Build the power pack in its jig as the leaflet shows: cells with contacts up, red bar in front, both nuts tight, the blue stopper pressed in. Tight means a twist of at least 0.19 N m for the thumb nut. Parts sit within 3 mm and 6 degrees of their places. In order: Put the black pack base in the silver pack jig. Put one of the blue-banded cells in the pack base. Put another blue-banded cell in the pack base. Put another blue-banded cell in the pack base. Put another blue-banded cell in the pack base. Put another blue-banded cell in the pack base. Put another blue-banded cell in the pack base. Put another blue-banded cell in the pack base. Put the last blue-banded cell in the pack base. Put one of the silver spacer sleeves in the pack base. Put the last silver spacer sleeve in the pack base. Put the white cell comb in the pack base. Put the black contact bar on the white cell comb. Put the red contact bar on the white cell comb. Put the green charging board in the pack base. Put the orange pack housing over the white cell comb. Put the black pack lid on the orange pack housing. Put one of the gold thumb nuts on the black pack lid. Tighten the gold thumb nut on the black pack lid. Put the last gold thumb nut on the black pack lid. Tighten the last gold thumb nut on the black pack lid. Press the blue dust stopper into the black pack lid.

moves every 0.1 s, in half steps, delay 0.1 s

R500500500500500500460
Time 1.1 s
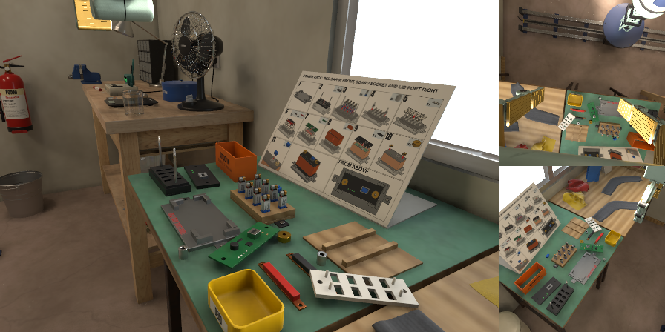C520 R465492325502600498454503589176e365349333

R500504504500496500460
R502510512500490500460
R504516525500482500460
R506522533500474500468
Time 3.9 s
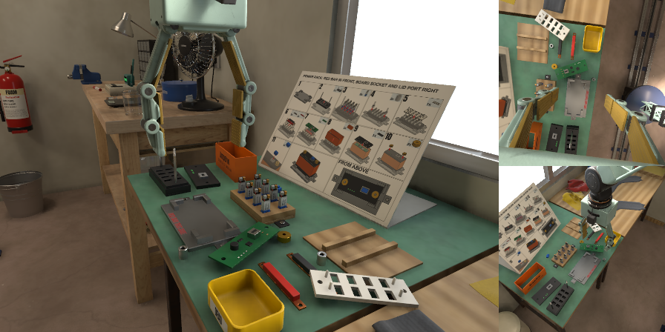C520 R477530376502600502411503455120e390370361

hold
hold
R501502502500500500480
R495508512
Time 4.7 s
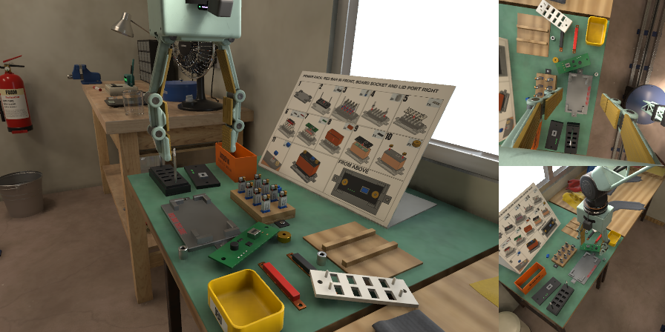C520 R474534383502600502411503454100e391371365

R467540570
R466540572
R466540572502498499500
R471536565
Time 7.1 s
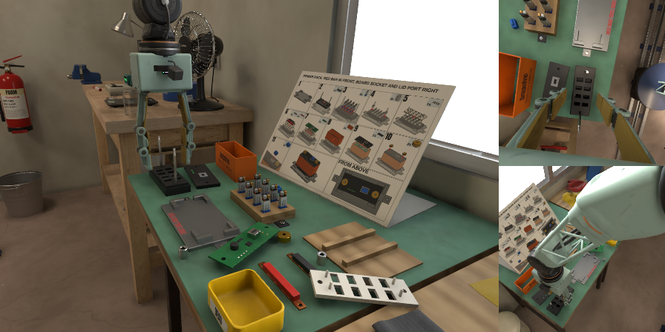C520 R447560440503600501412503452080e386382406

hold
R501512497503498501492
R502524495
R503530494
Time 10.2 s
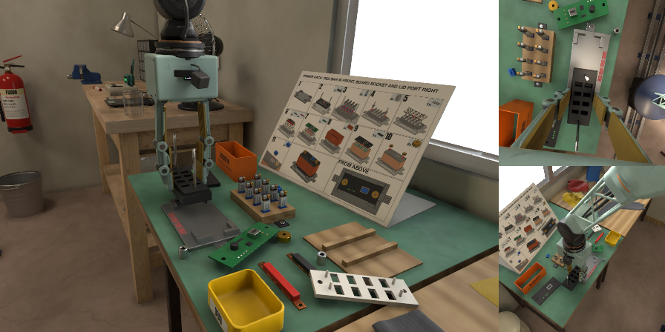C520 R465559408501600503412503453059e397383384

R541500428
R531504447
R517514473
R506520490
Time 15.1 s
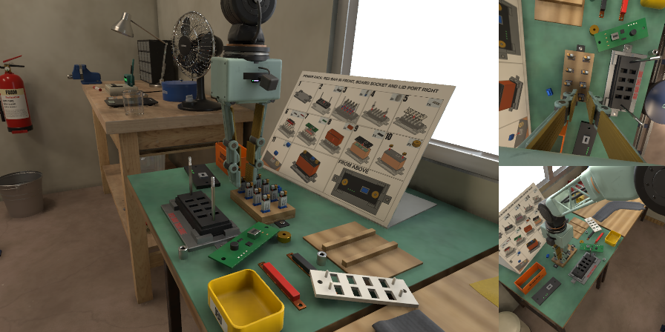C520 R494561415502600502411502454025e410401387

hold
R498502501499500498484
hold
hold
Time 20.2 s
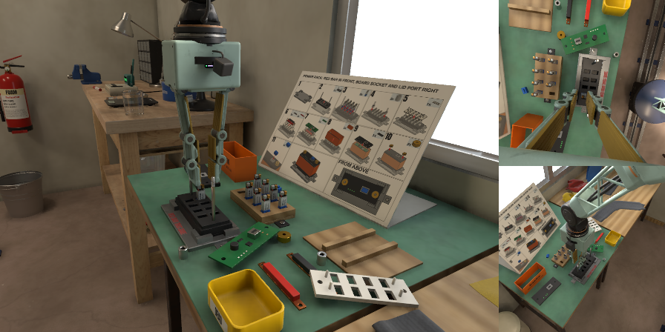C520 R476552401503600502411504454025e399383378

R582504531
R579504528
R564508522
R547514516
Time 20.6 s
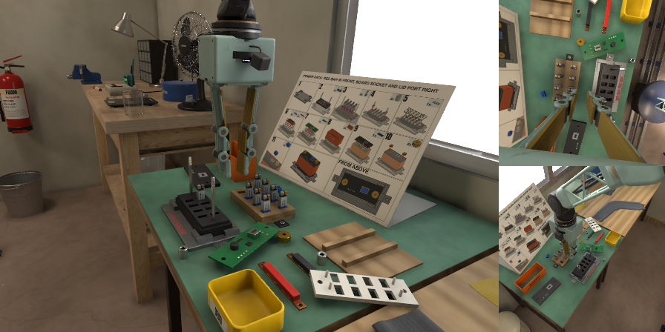C520 R491551407501600502411502454025e406393381

R527520508
R513524502
R502528499
R500524500
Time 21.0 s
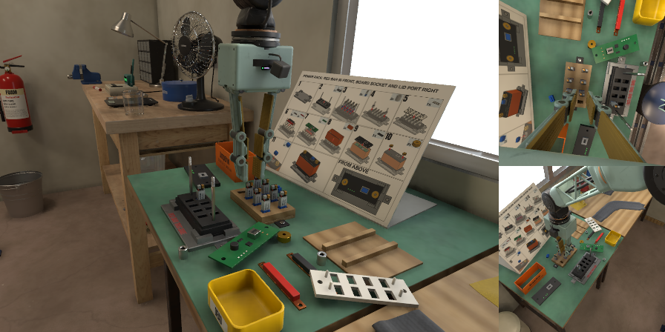C520 R498555409501600502411502454025e410400382

R500514500
R500504500
hold
hold
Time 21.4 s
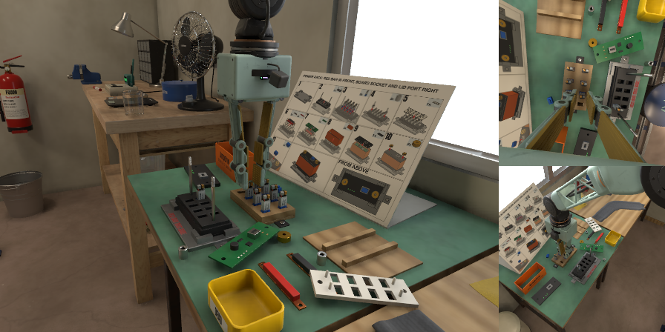C520 R498558409502600502411503454025e411401383

R500500500500500500483
hold
hold
hold
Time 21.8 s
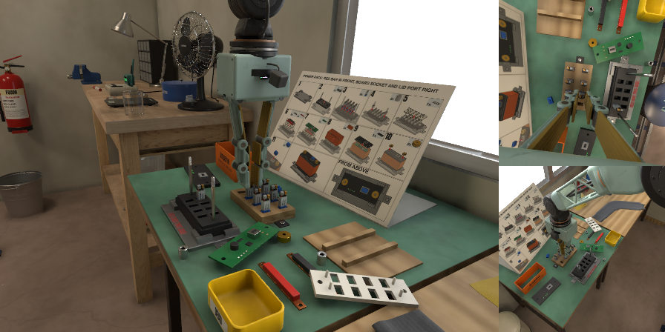C520 R498558409502600502411503454016e411401383

hold
hold
R500482500
R500466500
R495452498
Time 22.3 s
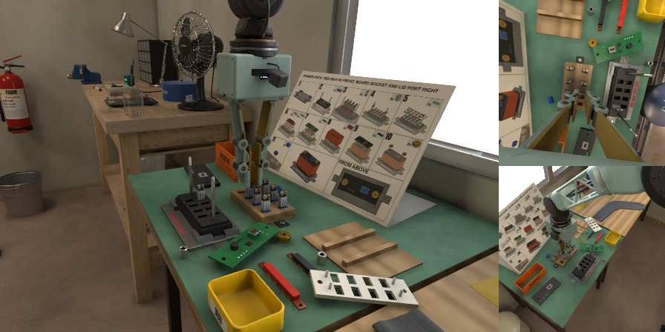C520 R498557409502600502411503454015e411400382

R486454491
R463470477
R437486463
R421498454
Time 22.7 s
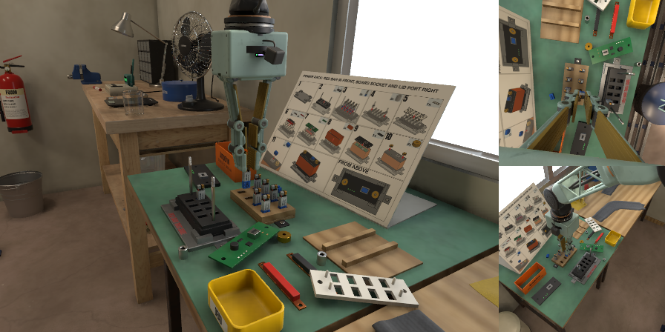C520 R494548407503600502411503454015e406393380

R420496452
R435498460
R455502472
R476512485
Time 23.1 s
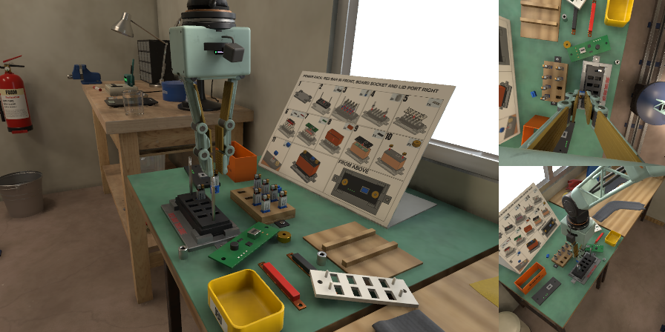C520 R478548397505600503411505454015e398381375

R492520493
R499518498
hold
hold
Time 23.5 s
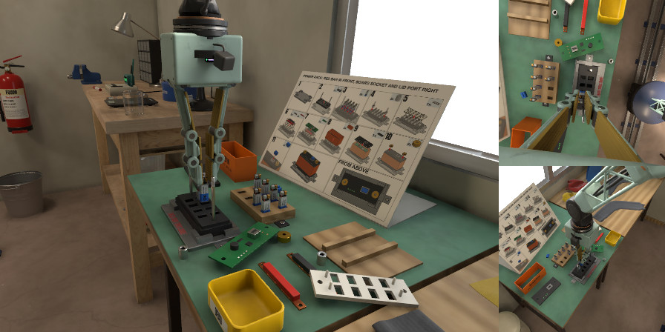C520 R475551395502600502411503454015e399382375

hold
R501504502
R502508504
R502512504
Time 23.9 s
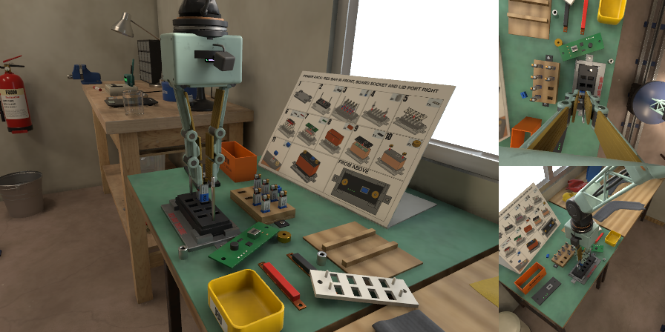C520 R475551395502600502411503454015e399382375

R501512502
R500508500
hold
hold
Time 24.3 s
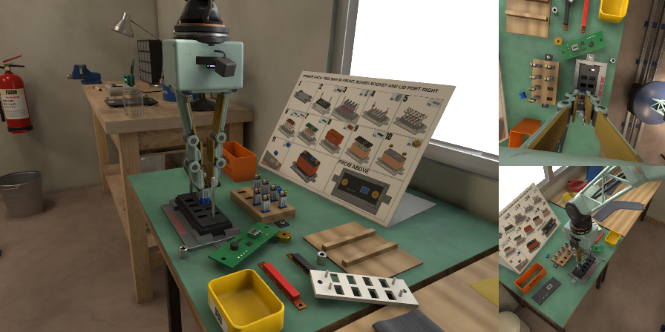C520 R476554396502600502411503454015e400383375

hold
R500506500
R500514500
R500518500
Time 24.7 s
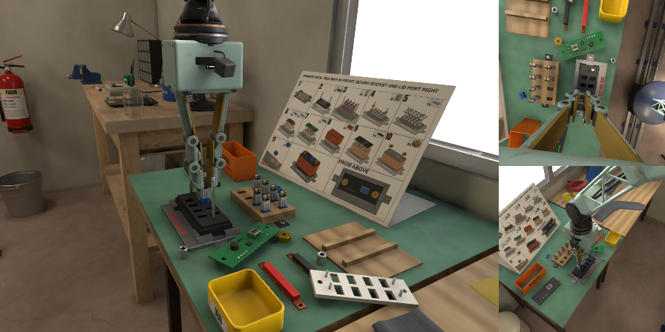C520 R476554396502600502411503454015e400383375

R498516501
hold
hold
R500500500
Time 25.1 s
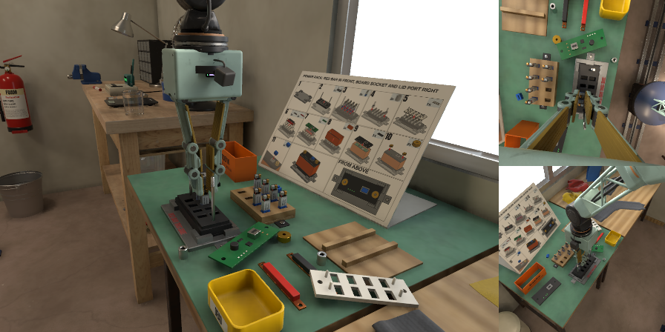C520 R475557396502600502411503454015e401385376

hold
R500500500500500500515
R500500500500500500510
hold
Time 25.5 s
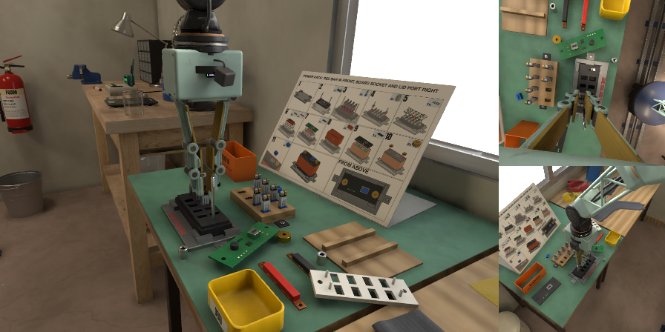C520 R475557396502600502411503454015e401385376

hold
hold
hold
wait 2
R501484502
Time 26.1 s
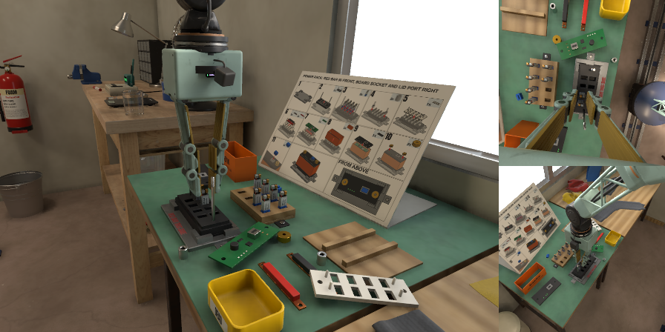C520 R475557396502600502411503454025e401385376

R504470503
R519468506
R541478510
R567492514
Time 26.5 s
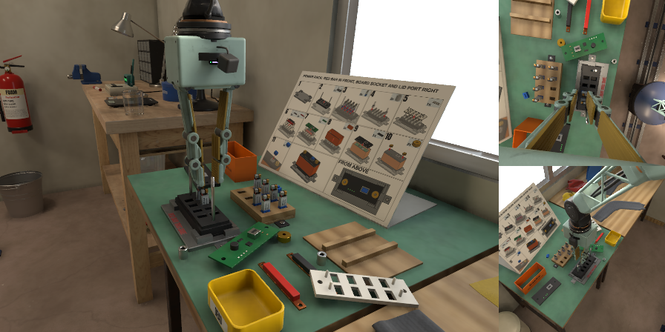C520 R478551397503600502411503454025e400383376

R585496518
R586502517
R576504516
R556508511
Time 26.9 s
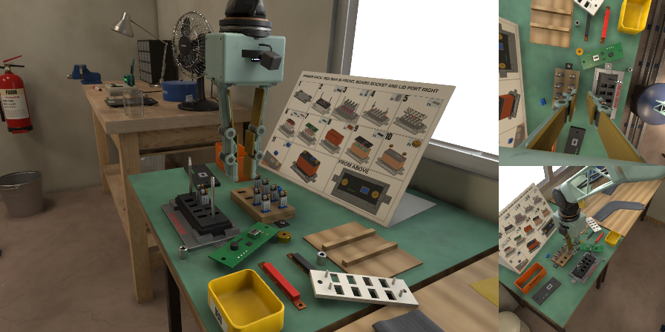C520 R495550400501600501411501454025e407392377

R539520509
R518526504
R507528501
R499526498
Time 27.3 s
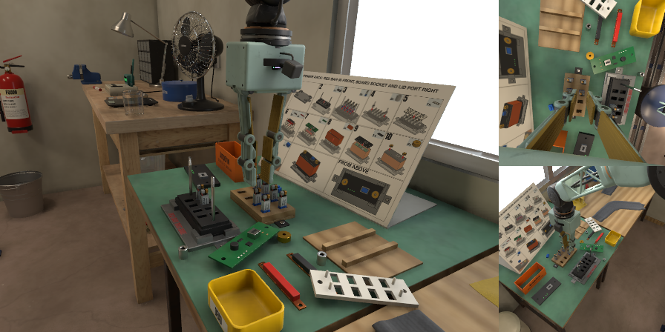C520 R502554401501600502411501454025e412401378

R499522498
R500516500
hold
R500500500
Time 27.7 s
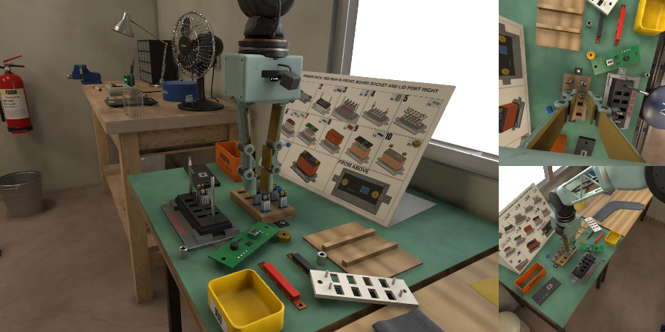C520 R502558401502600502411503454025e413402378

hold
R500500500500500500483
hold
hold
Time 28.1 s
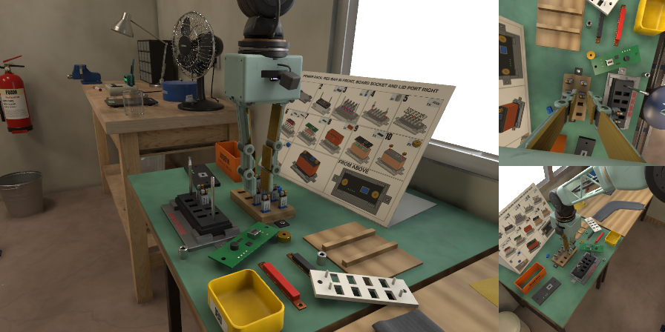C520 R502558401502600502411503454021e413402378

hold
hold
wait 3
R500482500
R500464500
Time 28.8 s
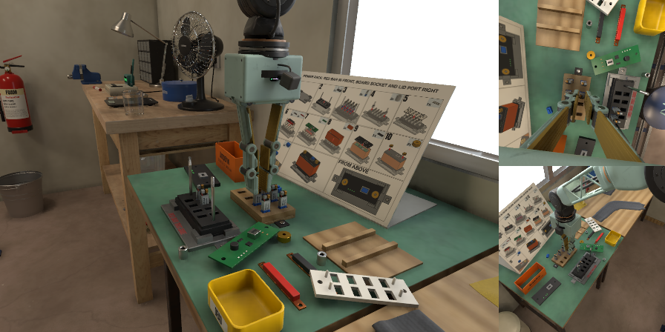C520 R502558401502600502411503454015e413402378

R496448500
R489450497
R462468484
R436488469
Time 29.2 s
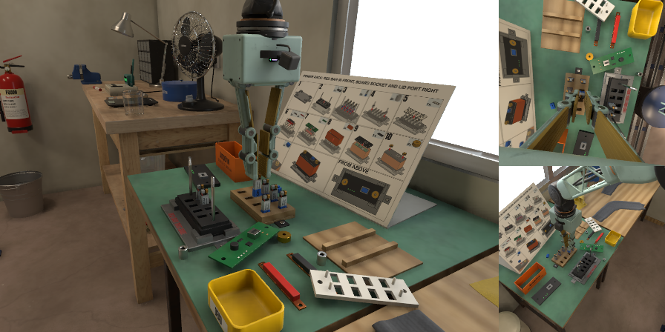C520 R501549401503600502411503454015e410396377

R418500460
R417500458
R429502465
R448506475
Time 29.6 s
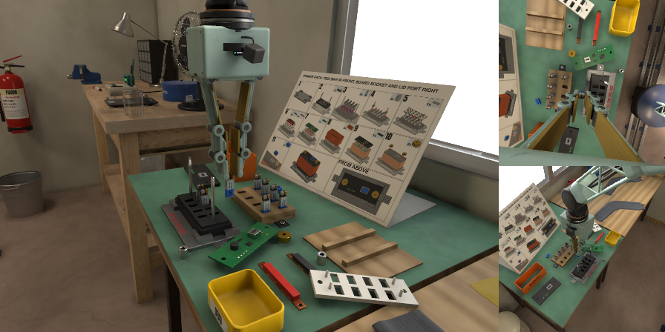C520 R485548394504600503411505454015e401384373

R473514487
R491520496
hold
hold
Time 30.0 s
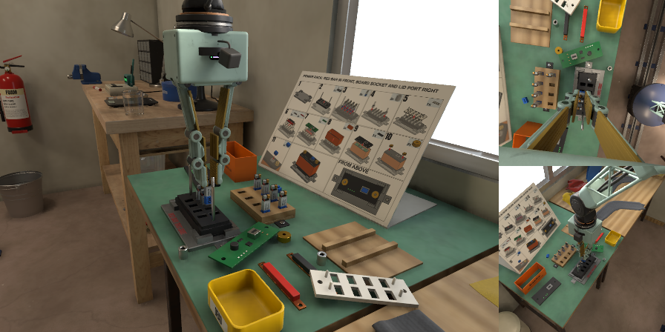C520 R478550390503600502411503454015e400382372

R500500500
hold
hold
hold
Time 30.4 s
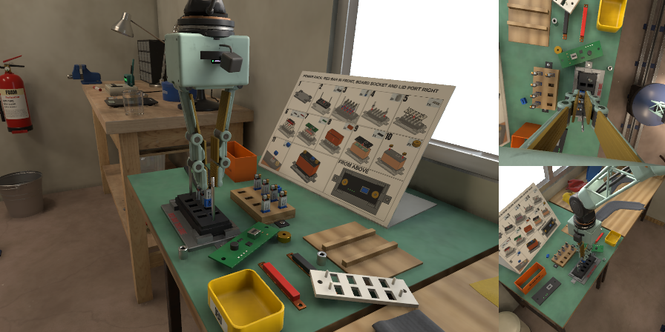C520 R478551390502600502411503454015e400383372

R500504500
R501510502
R503514501
R503514501
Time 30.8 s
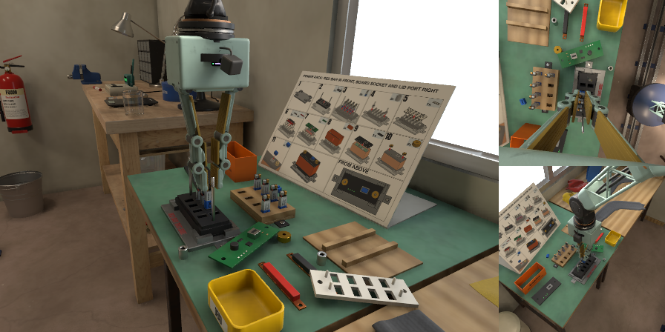C520 R478552391502600502411503454015e401383372

R502514499
R500512500
R500512500
R500512500
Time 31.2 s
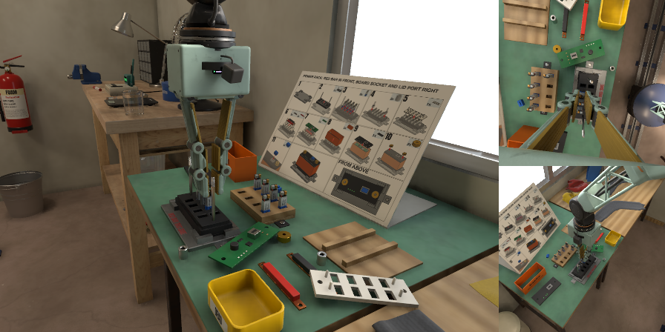C520 R479555391502600502411503454015e402385372

R500508500
hold
hold
R500500500500500500514
R500500500500500500510
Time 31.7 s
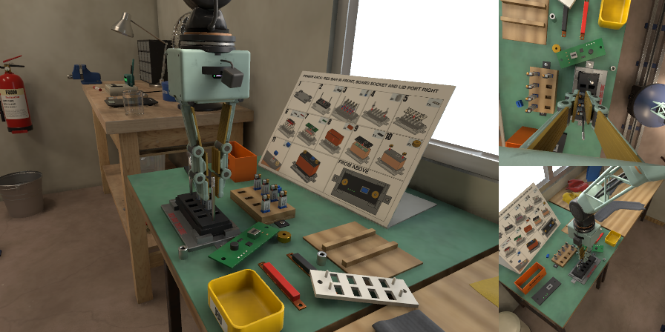C520 R479557391502600502411503454015e403386373

hold
hold
hold
hold
R500484500
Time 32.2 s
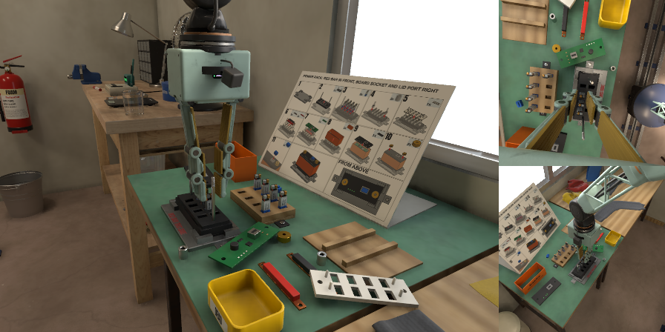C520 R479557391502600502411503454025e403386373

R503470501
R520468503
R542478507
R569490511500500500500
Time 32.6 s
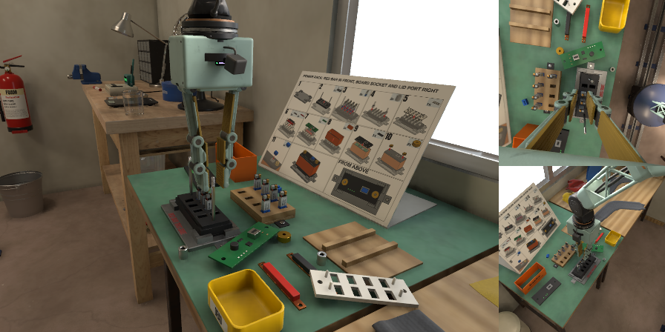C520 R481551391502600502411503454025e401384372

R585498511
R588504512
R579504512
R559508509
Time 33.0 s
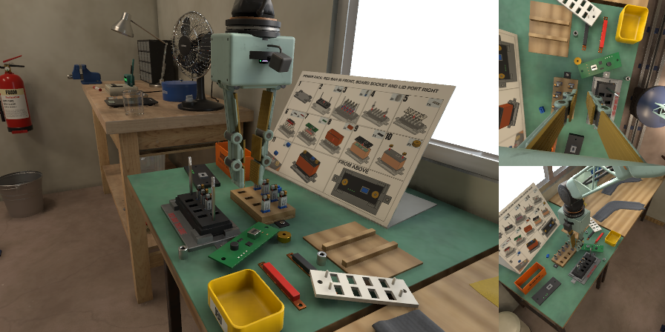C520 R498551393501600502411501454025e409393373

R540518508
R521526505
R507528501
R502528499
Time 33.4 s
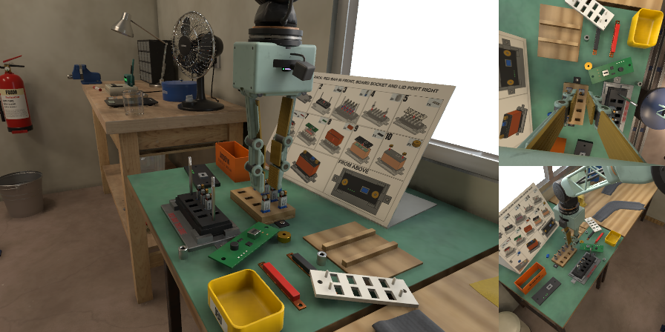C520 R505554394501600502411502454025e414402374

R500524500
R500514500
hold
R500500500
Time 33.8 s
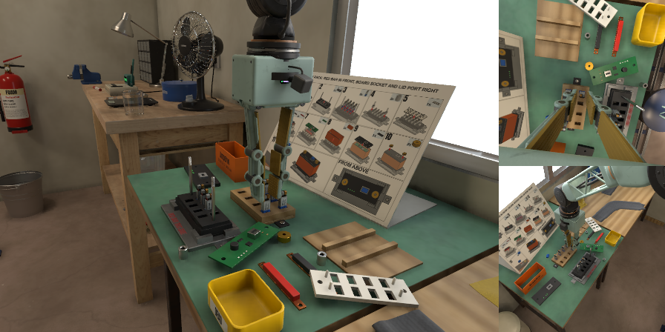C520 R505559394502600502411503454025e415404374

hold
R500502500500500500483
R500500500
hold
hold
